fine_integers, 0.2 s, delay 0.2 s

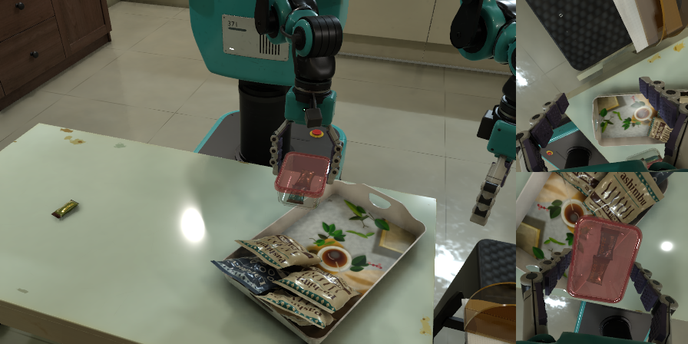R 491 227 145, 14 0 -99, 5 -100 1, 91. L 513 546 175, 0 0 -100, 95 -30 0, 110. Camera 1203 368 680, -76 -25 -60, -31 95 0
49083,22743,14508,31306,745,2229,9117,51283,54638,17480,25282,18609,-6,10978

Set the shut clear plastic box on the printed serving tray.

46972,29679,8884,31292,401,2211,7897,51295,54632,17467,25279,18608,-11,10978
